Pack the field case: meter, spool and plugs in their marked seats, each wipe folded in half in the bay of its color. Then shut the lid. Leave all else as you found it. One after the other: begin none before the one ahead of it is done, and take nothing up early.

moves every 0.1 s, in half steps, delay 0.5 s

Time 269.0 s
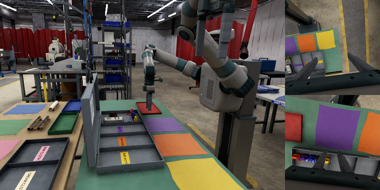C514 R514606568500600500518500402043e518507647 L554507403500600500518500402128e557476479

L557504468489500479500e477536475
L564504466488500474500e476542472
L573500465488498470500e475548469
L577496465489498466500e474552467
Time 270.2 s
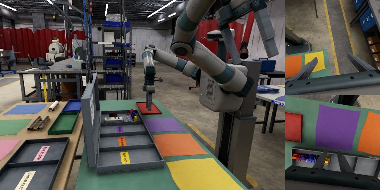C514 R514606568500600500518500402043e518508647 L583507388541590485514477404128e548494468

L547404545502492430500e488600457
L527396559503488429500e493604457
L506394577506484427500e497612456
L480394593508480426500e501612458
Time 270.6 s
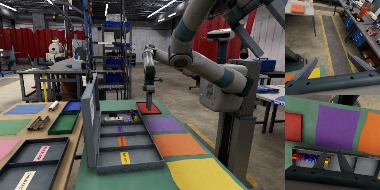C514 R514606568500600500518500402043e518507647 L598498387568571481506469405128e544506461

L454400607511476425500e508616456
L427412622512472428500e514618458
L404430637511468430500e521624461
L382452650512464434500e529624462
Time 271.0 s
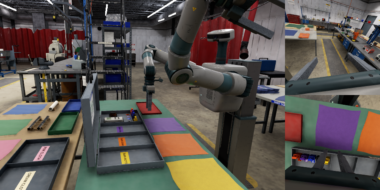C514 R514606568500600500518500402043e518508647 L605482395591538486498470405128e541523454

L363478660509460437500e536620462
L350510668507456441500e544620463
L341544675504454444500e553620462
L338578683500452449500e558616466
